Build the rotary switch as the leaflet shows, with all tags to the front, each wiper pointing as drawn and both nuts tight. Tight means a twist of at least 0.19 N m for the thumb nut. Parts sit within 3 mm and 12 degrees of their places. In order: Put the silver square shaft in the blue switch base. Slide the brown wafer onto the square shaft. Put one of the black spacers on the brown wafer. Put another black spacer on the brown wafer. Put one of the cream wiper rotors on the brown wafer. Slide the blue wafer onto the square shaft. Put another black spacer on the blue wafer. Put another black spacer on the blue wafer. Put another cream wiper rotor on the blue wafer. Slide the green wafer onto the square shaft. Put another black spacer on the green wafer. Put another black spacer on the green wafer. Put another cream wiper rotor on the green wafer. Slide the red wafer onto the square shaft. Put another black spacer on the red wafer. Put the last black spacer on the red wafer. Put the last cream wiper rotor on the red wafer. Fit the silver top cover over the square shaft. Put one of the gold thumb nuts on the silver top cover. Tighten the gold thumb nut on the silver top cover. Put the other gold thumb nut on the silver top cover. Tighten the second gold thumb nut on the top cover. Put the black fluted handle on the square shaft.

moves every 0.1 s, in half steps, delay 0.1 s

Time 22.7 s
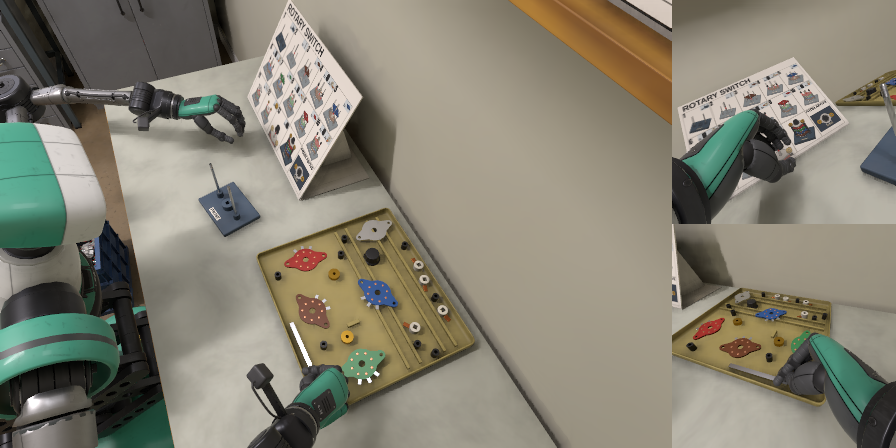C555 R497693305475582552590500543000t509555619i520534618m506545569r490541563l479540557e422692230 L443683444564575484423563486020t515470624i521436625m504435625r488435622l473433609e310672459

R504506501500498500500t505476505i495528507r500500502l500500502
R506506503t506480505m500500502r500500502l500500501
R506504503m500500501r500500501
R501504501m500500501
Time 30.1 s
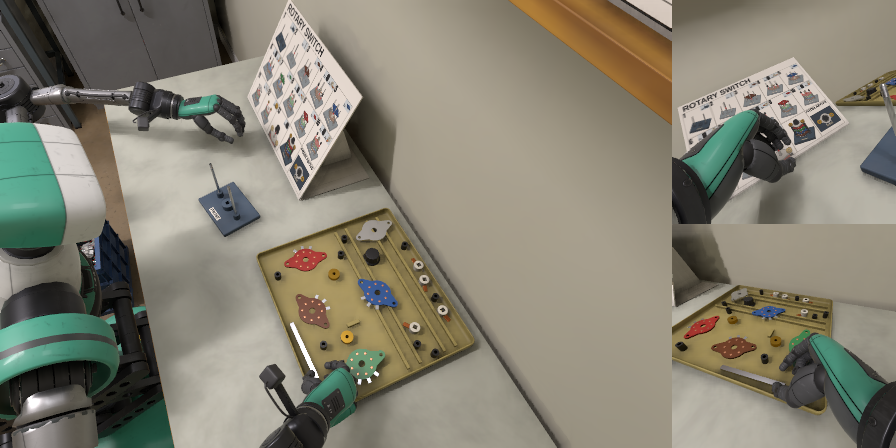C555 R500697306475582552590500544010t515528624i516563625m506544574r490540566l479539559e423691230 L443683444564575484424563486020t515470624i521436625m504435625r488435622l473433609e310672459

R506502506t499502500
R504500504t499502500
R506500503
R506500503t499502500
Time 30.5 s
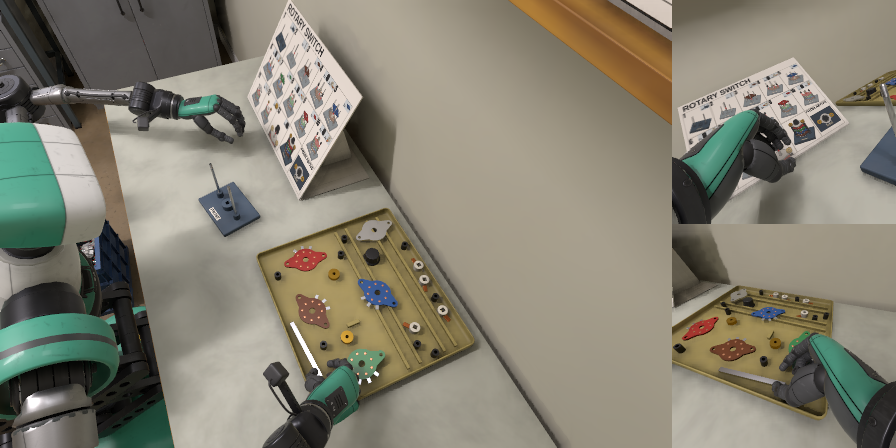C555 R501697307475582552590500544009t515529624i516563625m506544574r490540566l479539559e424689230 L443683444564575484424563486020t515470624i521436625m504435625r488435622l473433609e310672459

R506500503
R506500503t499502500
R506500503
R506500503
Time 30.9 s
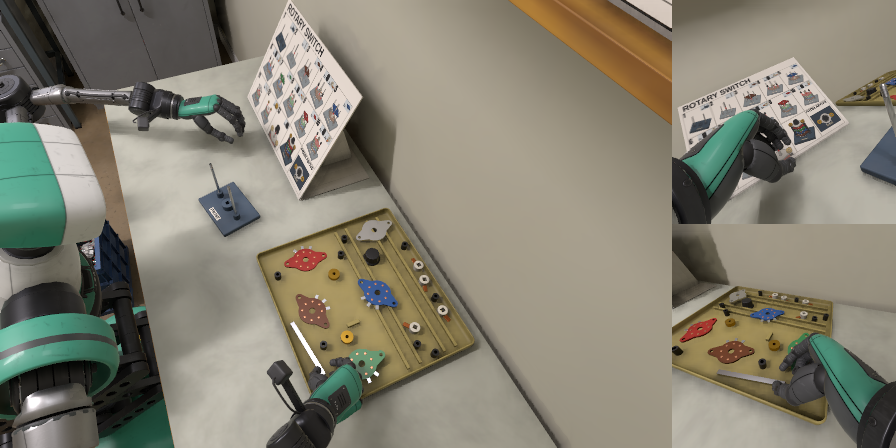C555 R503697307475582552590500544008t515530624i516563625m506544574r490540566l479539559e425688230 L443683444564575484424563486020t515470624i521436625m504435625r488435622l473433609e310672459

hold
R504500501
hold
hold
